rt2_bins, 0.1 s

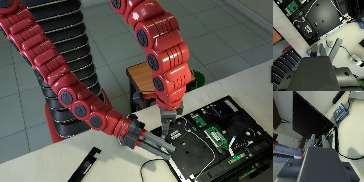R 760 173 112, 77 61 -16, 13 -40 -91, 24. L 692 196 125, 0 2 -100, 91 -42 -1, 10. Camera 1018 -49 763, -60 27 -75, 43 91 -1

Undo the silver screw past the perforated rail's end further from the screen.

0 128 128 128 128 128 128 179 128 128 128 128 128 164 255
